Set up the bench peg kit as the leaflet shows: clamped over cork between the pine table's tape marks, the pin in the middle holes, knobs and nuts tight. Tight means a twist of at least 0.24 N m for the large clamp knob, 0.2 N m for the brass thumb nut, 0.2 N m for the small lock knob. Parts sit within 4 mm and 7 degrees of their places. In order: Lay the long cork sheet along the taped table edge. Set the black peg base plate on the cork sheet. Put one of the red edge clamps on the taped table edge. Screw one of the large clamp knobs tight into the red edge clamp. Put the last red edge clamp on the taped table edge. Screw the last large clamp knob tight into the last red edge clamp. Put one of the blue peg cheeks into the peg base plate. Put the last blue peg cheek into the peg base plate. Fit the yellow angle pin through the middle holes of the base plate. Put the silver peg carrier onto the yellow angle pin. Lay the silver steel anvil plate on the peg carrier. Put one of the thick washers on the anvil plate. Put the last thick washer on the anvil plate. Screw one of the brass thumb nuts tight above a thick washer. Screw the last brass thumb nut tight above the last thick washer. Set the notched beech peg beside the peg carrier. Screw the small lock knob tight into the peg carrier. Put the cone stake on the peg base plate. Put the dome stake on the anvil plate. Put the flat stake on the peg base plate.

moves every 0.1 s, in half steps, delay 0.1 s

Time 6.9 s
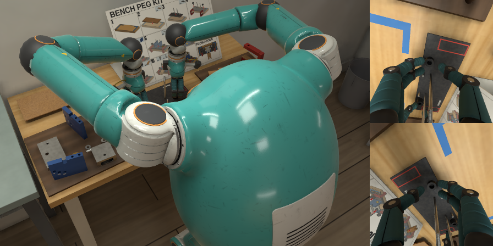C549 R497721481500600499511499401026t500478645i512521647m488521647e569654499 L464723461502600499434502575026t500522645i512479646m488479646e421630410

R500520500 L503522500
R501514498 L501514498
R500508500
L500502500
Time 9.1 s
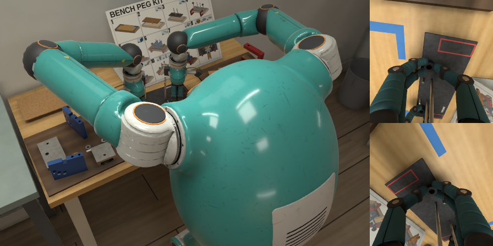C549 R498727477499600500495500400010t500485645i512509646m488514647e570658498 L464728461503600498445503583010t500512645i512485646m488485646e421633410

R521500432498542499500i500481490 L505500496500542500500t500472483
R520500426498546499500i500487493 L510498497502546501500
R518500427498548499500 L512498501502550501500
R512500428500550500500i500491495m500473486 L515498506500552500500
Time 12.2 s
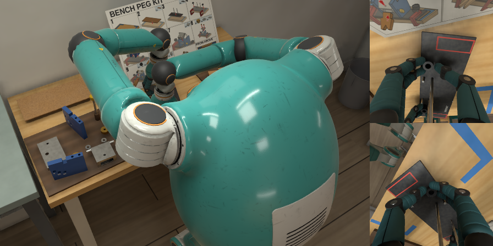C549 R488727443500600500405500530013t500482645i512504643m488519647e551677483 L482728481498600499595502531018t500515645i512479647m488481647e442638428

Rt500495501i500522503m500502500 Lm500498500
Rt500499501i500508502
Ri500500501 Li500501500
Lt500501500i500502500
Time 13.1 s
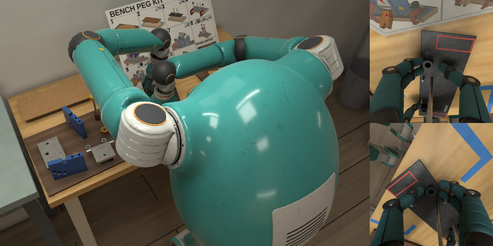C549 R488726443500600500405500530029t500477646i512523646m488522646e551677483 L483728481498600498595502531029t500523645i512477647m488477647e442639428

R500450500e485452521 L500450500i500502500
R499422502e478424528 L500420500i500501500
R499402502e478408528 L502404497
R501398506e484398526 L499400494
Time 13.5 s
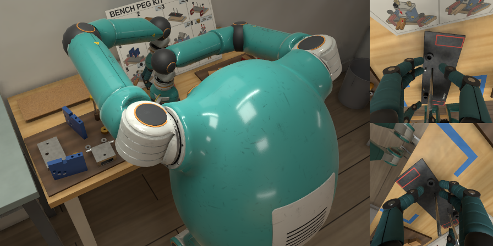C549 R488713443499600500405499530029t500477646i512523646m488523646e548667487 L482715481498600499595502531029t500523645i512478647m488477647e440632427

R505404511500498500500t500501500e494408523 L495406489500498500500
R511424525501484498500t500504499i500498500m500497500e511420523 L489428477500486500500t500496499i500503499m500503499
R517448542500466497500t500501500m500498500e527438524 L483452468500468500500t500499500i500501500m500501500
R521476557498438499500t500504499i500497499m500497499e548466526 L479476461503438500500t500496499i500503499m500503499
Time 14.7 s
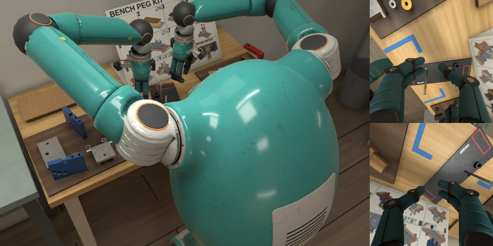C549 R503703482500600500458500409026t500478645i512521646m488522646e575644501 L471705455499600500484500599027t500523646i512479647m488479647e423614408

R506528553501400498500 L534542463503402500500e508512513
R492528539500402500500 L551544470501402498500e521520529
R479530527500406500500 L562542478504404498500
R458530504500406500500 L562538482504414498500
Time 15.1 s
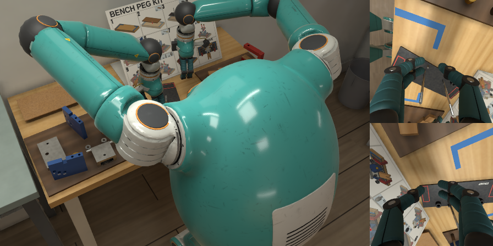C549 R503710493500600500529500404026t500478645i512521646m488522646e578645501 L480714447500600500423500563027t500523646i512479647m488479647e424617411

R437524482500402500500 L554530487501428498500
R421520463500402500500 L534518490501452498500
R416518453500406500500 L512506496
R425514454502418501500
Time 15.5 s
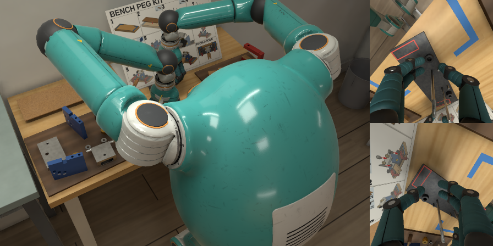C549 R489716488500600499585499448026t500478645i512521646m488522646e565648499 L490719444500600500403500523027t500523646i512479647m488479647e429624418

R442510464502438501500
R466506478500462500500
R487502494500486500500
hold
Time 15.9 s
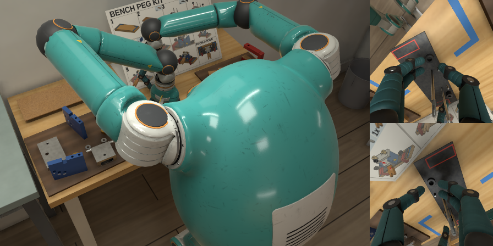C549 R478718481501600500599499485026t500478645i512521646m488522646e552650494 L490719444500600500403500523027t500523646i512479647m488479647e429624418

hold
R500518500499500502500 L501518498498498499500
R500536500 L501534496496498495500e499520504
R502538501499500502500e503514500 L500536497
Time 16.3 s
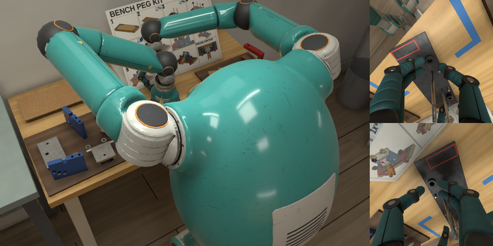C549 R478720481500600499599500485026t500478645i512521646m488522646e552651494 L490722444501600499403501523027t500523646i512479647m488479647e429625418

R500528500 L500528500
R500518500 L500520500
R501518498 L500516500
hold
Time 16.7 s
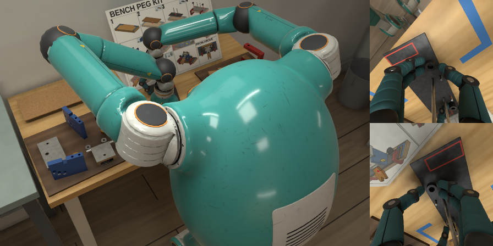C549 R478726481499600499599500485026t500478645i512521646m488522646e552654493 L490728443502600498403503522027t500523646i512479647m488479647e430629419

R500502500
Rt500503500i500496500m500496500 Lt500495500i500505500m500505500
Rt500504500 Lt500494500i500506500m500506500
Rt500504500i500496500m500496500 Lt500494500
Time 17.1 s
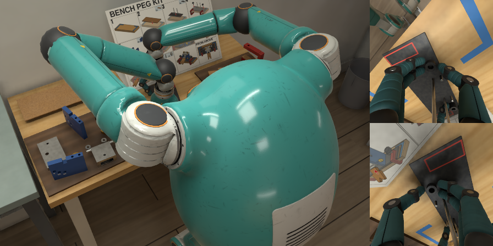C549 R478727481499600499599501485025t500478645i512520646m488521646e552654493 L490728443503600499403503523025t500522646i512480647m488479647e430630419

Rt500504500i500496500m500496500 Lt500499500i500506500m500506500
Rt500504500i500496500m500496500 Li500501500m500506500
Rt500499500i500496500m500496500 Lt500498499i500502499m500501499
Ri500495500m500495500 Lt500491497i500505498m500504498
Rt500501500i500501500m500501500
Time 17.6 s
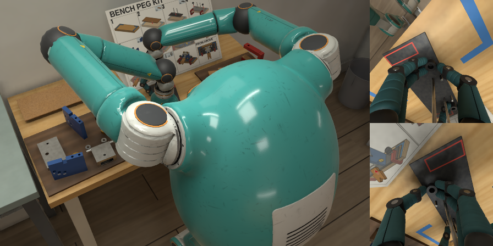C549 R478727481499600499599501485016t500482645i512514647m488515647e552654493 L490728443503600499403503522018t500519646i512484647m488485647e430630419

Rt500514495i500492497m500493497
Rt500525489i500483492m500483492
Rt500531482i500476488m500476488 Li500505498m500505498
Rt500529483
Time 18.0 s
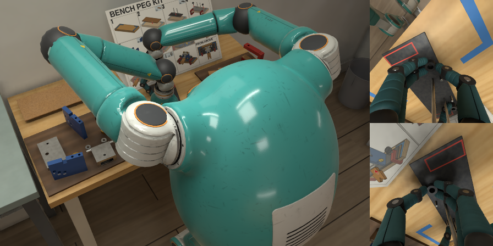C549 R478727481499600499599501485010t500485645i512513646m488512645e552654493 L490728443503600499403503522014t500516645i512485647m488486646e430630419

Rt500529483i500476488 Lt500493497i500507498m500506498
Lt500492497m500507498
Lt500491497i500508498
Lt500490496i500509497m500508497
hold
Lt500489495i500510496m500509496
Lt500488495i500511496m500510496
Lt500487495
Li500512496m500511496
Lt500486494
Lt500485493i500513495m500512495
hold
Lt500483493i500514495m500513495
hold
Lt500482492i500515494m500515494
Lt500481491i500516493
hold
R503498502502502501500 L498502499500502500500t500480490i500517493m500516493
R512498501502512501500 L495500494500512500500
R522498501500524500500 L487500491500524500500t500479489i500518492m500518492
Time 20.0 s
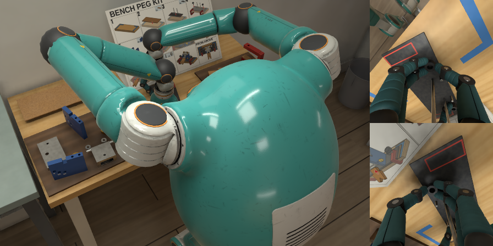C549 R478727481499600500599501484010t500485644i512512646m488512645e552654493 L490728443503600499403503524011t500514645i512486646m488487646e430630419

R526498509500532500500 L475500497499532502500t500478489i500519492
R526498516500538500500 L467500506499538502500i500520491m500519491
R525498523500544500500 L458500517499544502500t500477488m500520491
R525498527500548500500 L453500525499546502500i500521491
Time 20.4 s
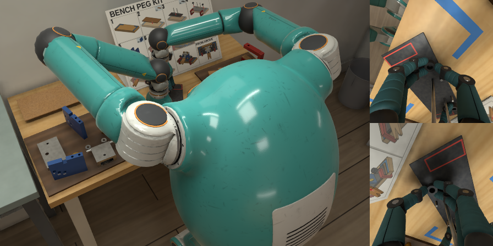C549 R483727483498600500593501464010t500485644i512512646m488512645e556655495 L486728444503600499410503544010t500514644i512486646m488487646e427629417

R524498532501552498500 L447500536499550502500t500476487i500522490m500521490
R525498535501554498500 L444498544498552503500
R522498538501554498500 L443498553498552503500t500475486i500523489m500522489
R519498538501554498500 L446498559499552502500t500474485m500523489
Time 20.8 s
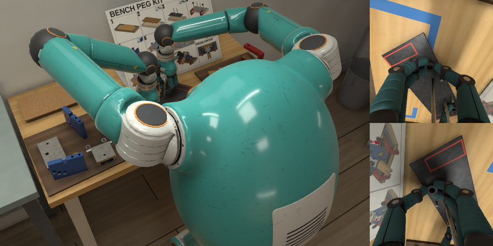C549 R487727488499600500574501432010t500485644i512512646m488512645e561656496 L476728451502600498432503574010t500514644i512486646m488487646e425628415

R518500537502552501500 L449498562499552502500e505504506
R518500533502550501500 L450498563499550502500t500472484i500523489m500524488e509506511
R520498524501546498500 L458496556499546502500
R520498514501542498500e515494503 L466496545499542502500
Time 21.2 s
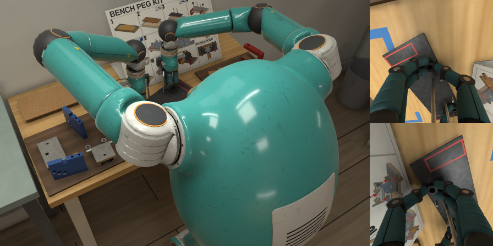C549 R490727495498600500540501408010t500485644i512512646m488512645e565657497 L465728467501600497469503595010t500514644i512487646m488487646e427629416

R520500507501538498500 L472496536500536503500
R519500504501530498500 L476496530500528503500
R515500503501518498500 L484498516499516502500
L488496504500506503500
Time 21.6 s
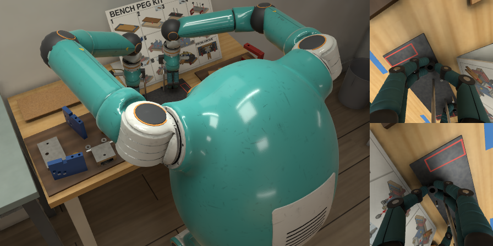C549 R492727496498600500518500402010t500486644i512512646m488512645e567656497 L462729474501600497491503600010t500514644i512487646m488487646e429632419

L490496497500502503500
hold
hold
R500500500500500500500 L500500500500500500500
hold
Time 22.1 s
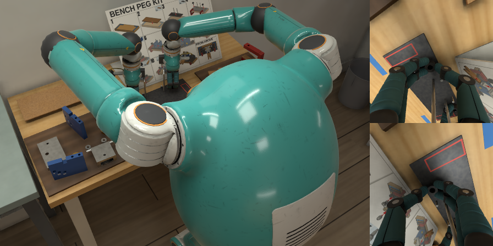C549 R492727496498600500515500401010t500486644i512513646m488513645e567656498 L461729475500600498494502600010t500514644i512488646m488487646e429632419

hold
Rm500479490
R500500500 L500500500
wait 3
Rt500527485m500480491 Lt500473485i500522489
Rt500514494i500488495m500490496 Lt500486494i500511496m500512495
Rt500499500i500500501m500500501 Lt500501500i500500501m500500501
Rt500498500i500502500m500502500 Lt500502500i500499500m500498500
Rt500498500i500503500m500503500 Lt500502500i500498500m500497500
Rt500497499i500504499m500504499 Lt500503499i500497499m500496499
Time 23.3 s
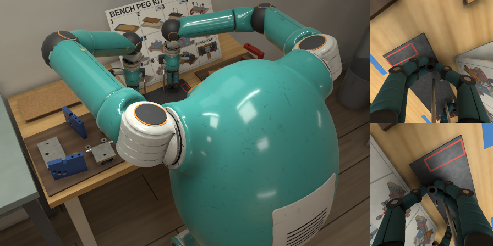C549 R492727496498600500515500401013t500483645i512514646m488514646e567657497 L461729475500600498494502600014t500516645i512486647m488486647e430633419

Rt500494500i500507500m500507500 Lt500506500i500492500m500493500
Ri500508501m500508501 Lt500508501i500491500m500492500
Ri500509501m500506501 Lt500508501i500494500
Rt500498501m500503501 Lt500503501i500498500
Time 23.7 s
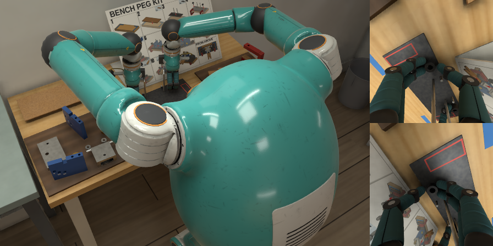C549 R492727496498600500515500401022t500479644i512518646m488519646e567657497 L461729475500600498494502600022t500520644i512481646m488481646e430633419

Ri500506501 Lt500500501m500499500
Lt500498500m500501500
hold
Ri500502501m500501500
Lm500501501
Ri500501501
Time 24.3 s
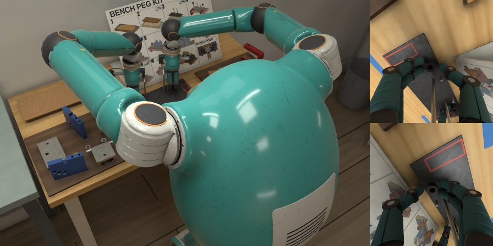C549 R492727496498600500515500401030t500476645i512525646m488522646e567657497 L461729475500600498494502600029t500524645i512477646m488477646e430633419

R502488501501500498500 L497486500
R508470503501502498500i500501501 L492466497500500503500
R507454505i500498500 L492452497
R503452502 L497452498
